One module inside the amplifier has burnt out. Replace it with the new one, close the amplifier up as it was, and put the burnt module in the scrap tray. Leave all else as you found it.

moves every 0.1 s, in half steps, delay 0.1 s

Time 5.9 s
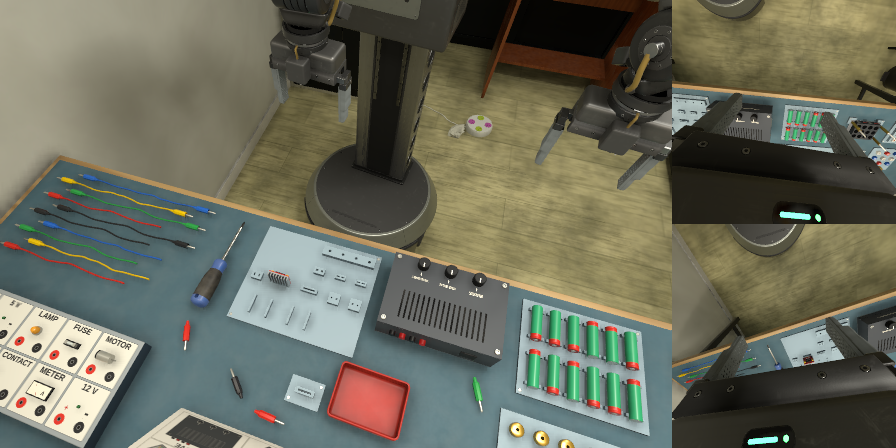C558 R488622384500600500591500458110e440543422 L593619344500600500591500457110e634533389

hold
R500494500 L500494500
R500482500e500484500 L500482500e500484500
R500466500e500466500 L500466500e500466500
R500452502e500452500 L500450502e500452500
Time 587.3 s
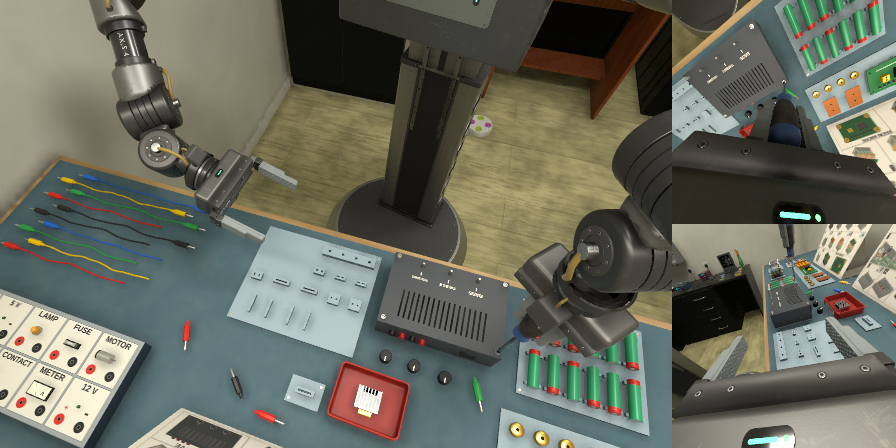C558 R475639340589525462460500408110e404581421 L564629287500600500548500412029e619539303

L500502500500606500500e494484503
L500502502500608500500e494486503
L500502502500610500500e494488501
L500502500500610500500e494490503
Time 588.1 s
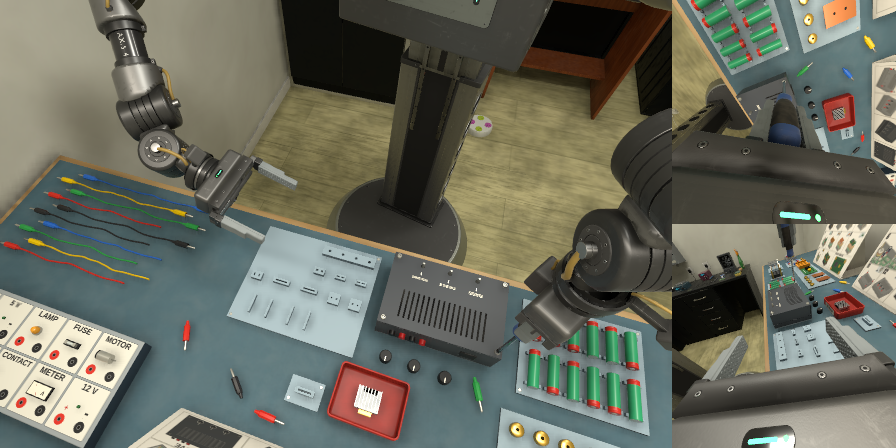C558 R475639340589525462460500408110e404580420 L564629287500600500416500447029e617536304

L500500500500608500500e502504500
L500502500500608500500e504506498
L500502500502608500500e502502500
L500502498502608500500e498494502
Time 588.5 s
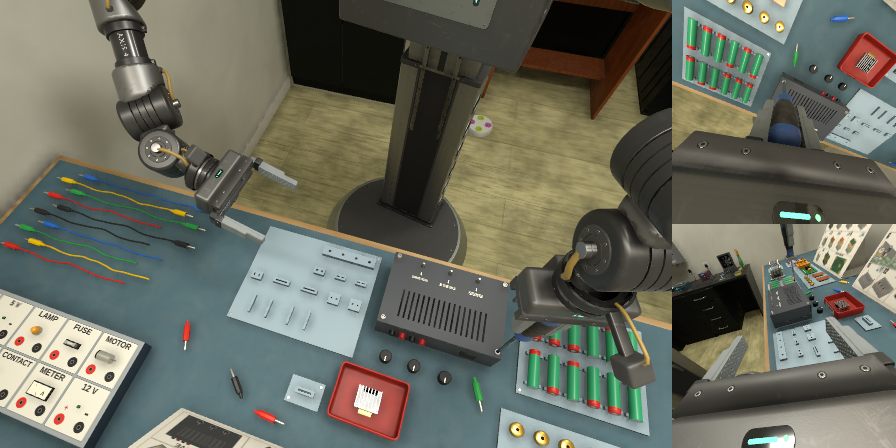C558 R475639340589525462460500408110e404581421 L564629287500600500402500518029e617536304

L500502500500608500500e502506498
L500502500500608500500
L500502500500608500500
L500502498502608500500
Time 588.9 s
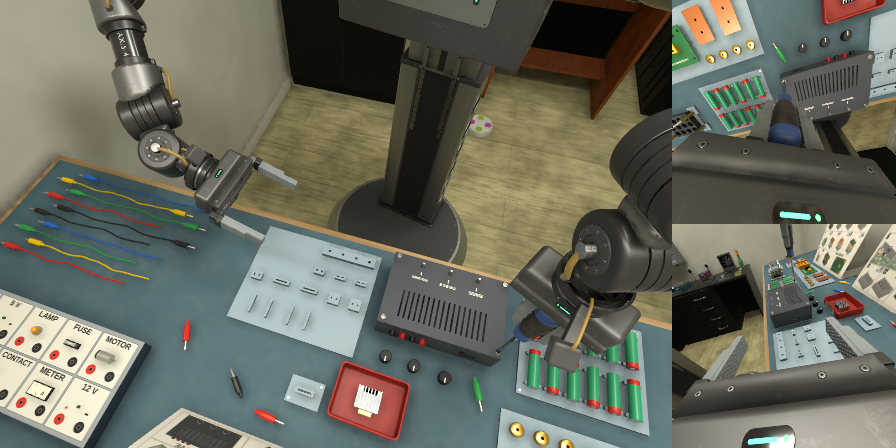C558 R475639340589525462460500408110e404580420 L564629286500600500440500580029e617536304

L500502500500608500500e502504500
L500504500500610500500e504508498
L500502500500608502500e502500500
L500502500502610502500
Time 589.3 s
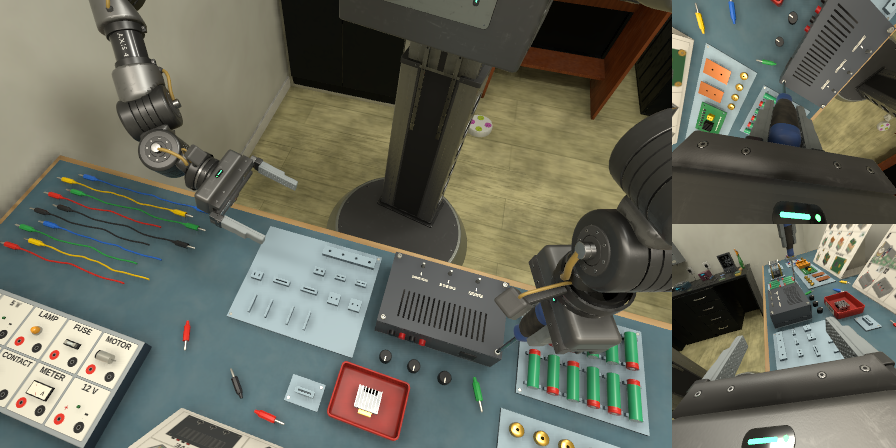C558 R475639340589525462460500408110e404581421 L564629287501600500500500600029e617536304

L500502500502608500500e502504500
L500502500500604500500e502510498
L500502502500588500500e502504498
L502502502500568500500
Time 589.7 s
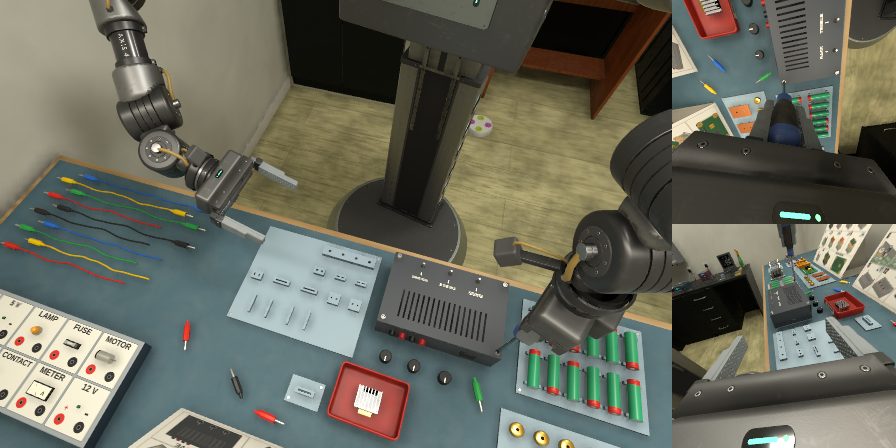C558 R475639340589525462460500408110e404581421 L564629286500600500566500575029e617536304

L500498502500536500500
L500492502502514500500
L500488502
L500486502502496500500
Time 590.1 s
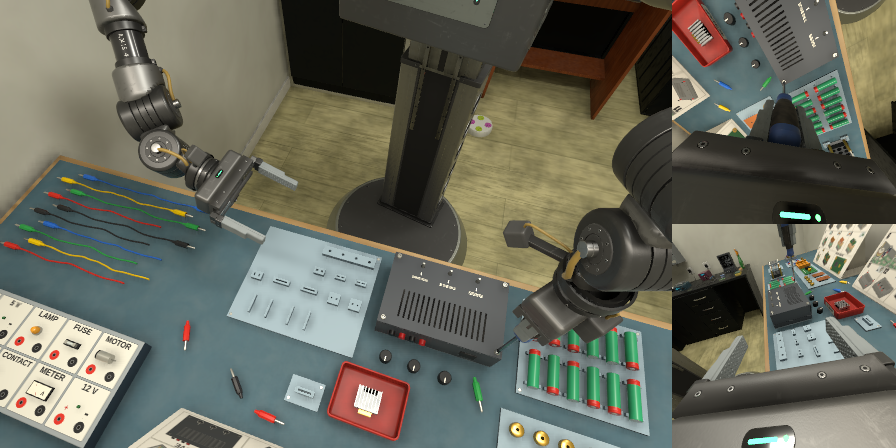C558 R475639339589525462460501408110e404581420 L564629287500600500586500551029e617535304

L500492500500480500500
L500496500500458500500
L500500500500428500500
L500500500500406500500
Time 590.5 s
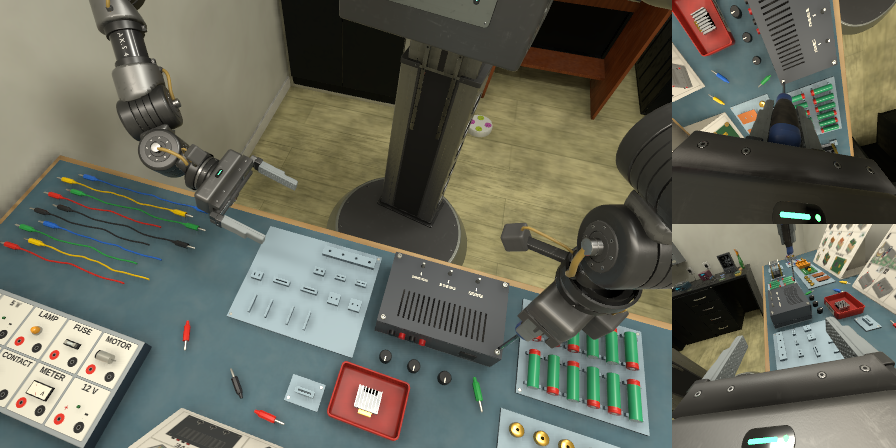C558 R475639340589525462460500408110e404580420 L564628287500600500575500566029e618535304

L500500500500394500500e504508498
L500498498498392500500e500500502
L500498498498392500500e500500502
L500498500500392500500e502506498
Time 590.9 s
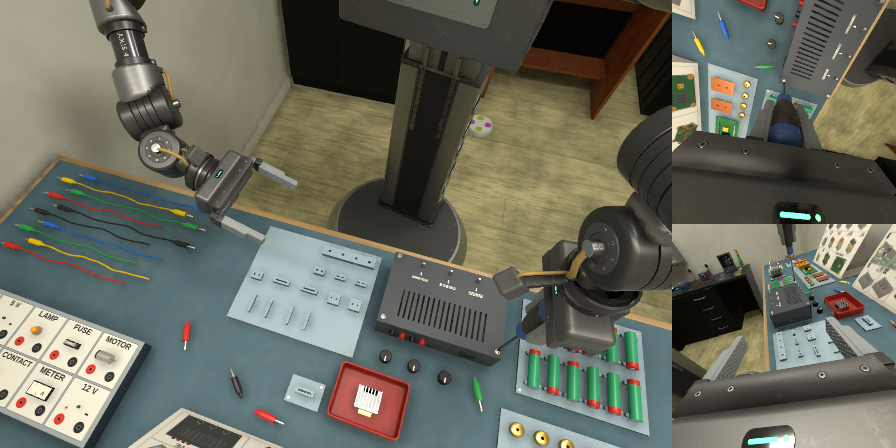C558 R475639340589525462460500408110e404581420 L564628286500600500513500599029e618536304

L500498500500392500500e504510497
L500498500500390500500e504510497
L500500500500392500500e504512498
L500498502500392500500e502506498
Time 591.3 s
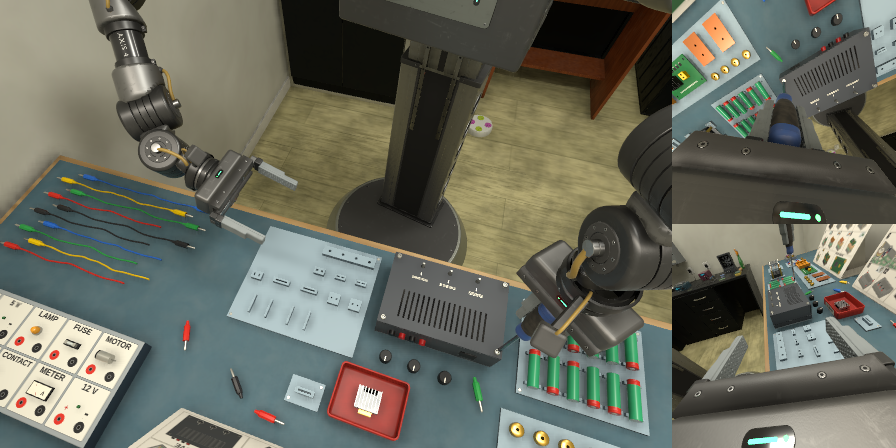C558 R475639340589525462460500408110e404581420 L564627286500600500443500582029e619538304

L500498502500392500500e498494502
L500498502500392500500e498492502
L500500502500392500500e500502500
L500500500500390500500e502508498
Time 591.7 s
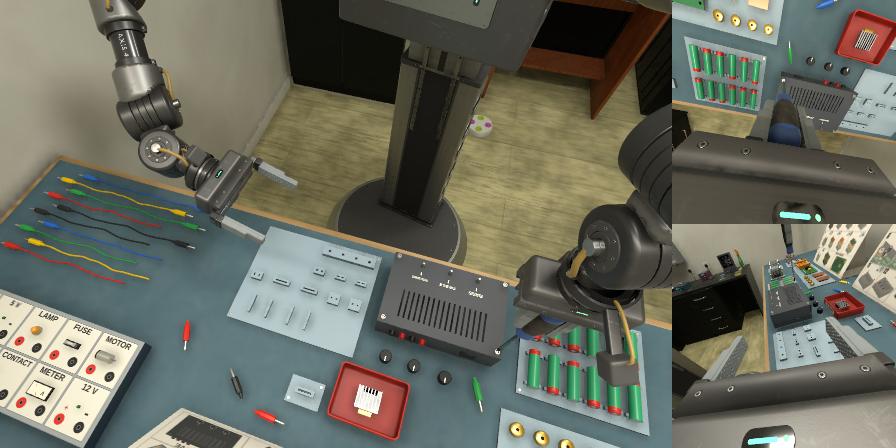C558 R475639340589525462461500408110e404581420 L564627287500600500403500523029e619538304

L500500500500390500500e498500500
L502498500500392500500e496492502
L500498500500392500500e498496500
L500498500500394500500e500506498
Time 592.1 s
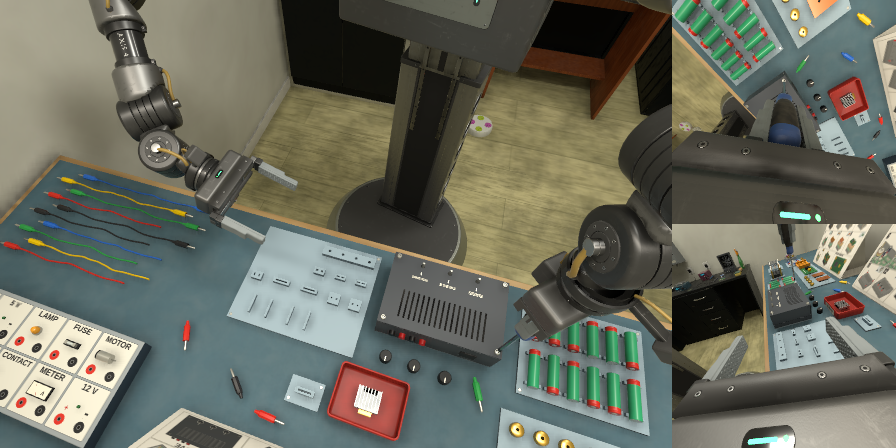C558 R475639339589525462460500408110e404581421 L564627287500600500413500450029e619538304

L500500500500392500500e500506498
L500500500500390500500e498494502
L500500500500390500500e498494502
L500500500500394500500e500502500
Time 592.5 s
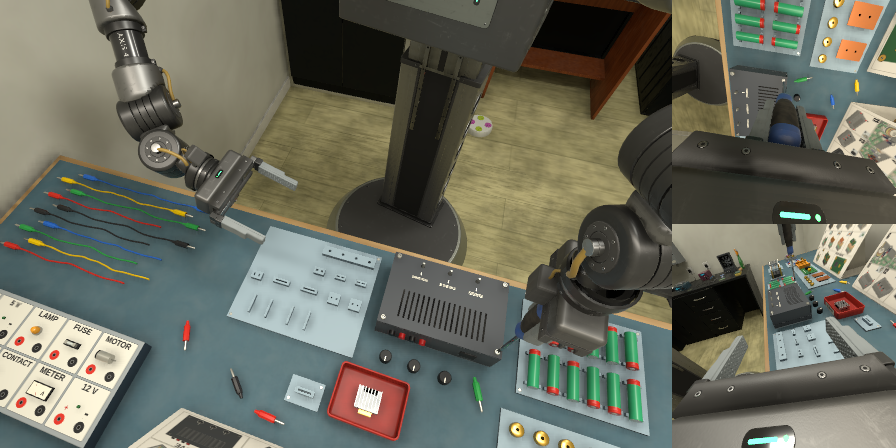C558 R475639339589525462461500408110e404581420 L564628286500600500469500405029e619538304

L500498500500392500500e502510498
L502500498502394500500e500502500
L500498500502412500500e498490502
L500498500500434500500e498490502
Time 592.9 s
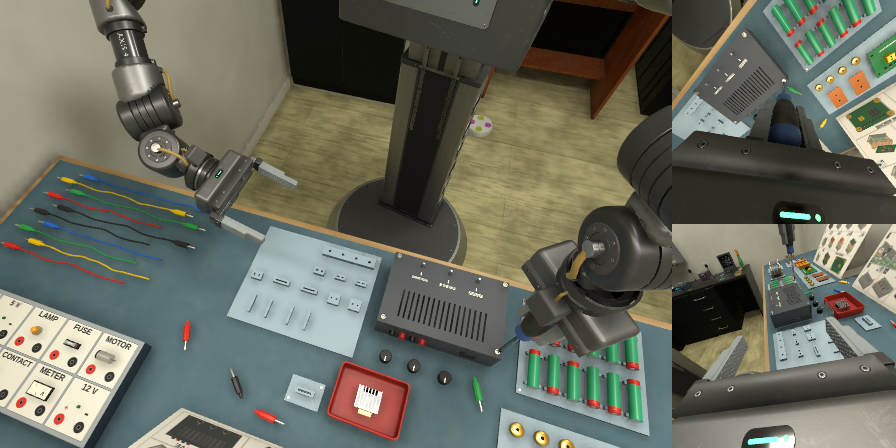C558 R475639340589525462460500408110e404581421 L564628286500600500539500408029e619539304

L500498502498464500500e500496500
L500500502500486500500
hold
L500500500500500500500
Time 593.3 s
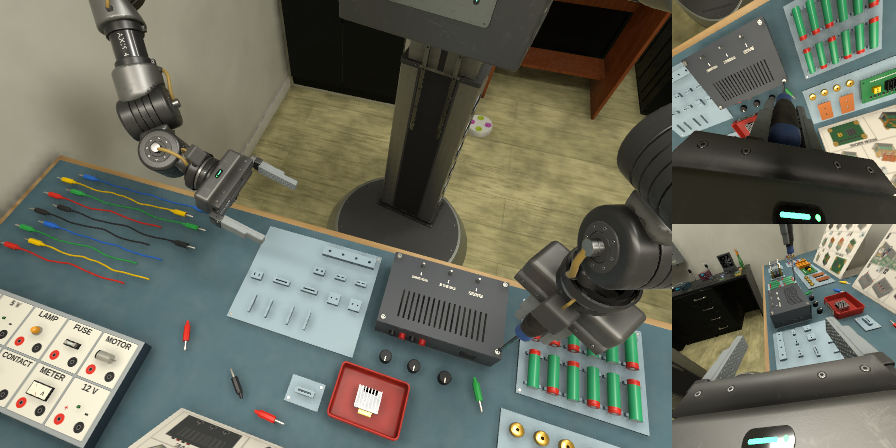C558 R475639340589525462460500408110e404580420 L564627286500600500559500419029e619538304

hold
hold
L502502500
L504508500
L504510502
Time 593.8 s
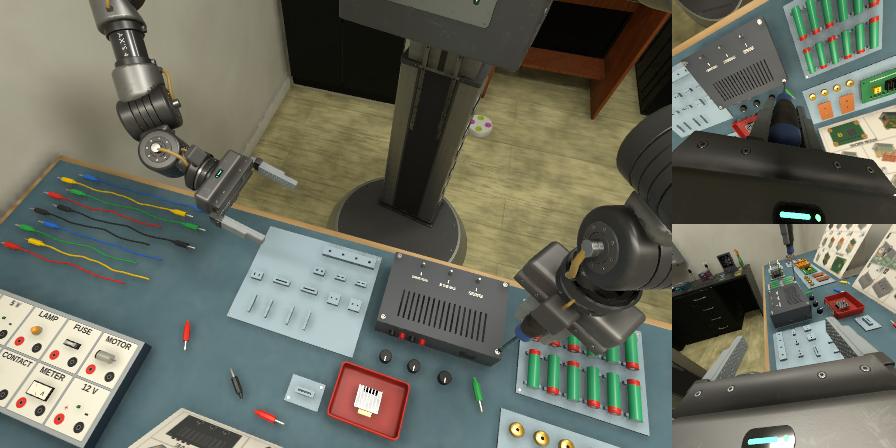C558 R475639340589525462460500408110e404580420 L564628286500600500559500419029e619538304

L500510502
L498508502
L500508500500502500500
L500506500500516500500
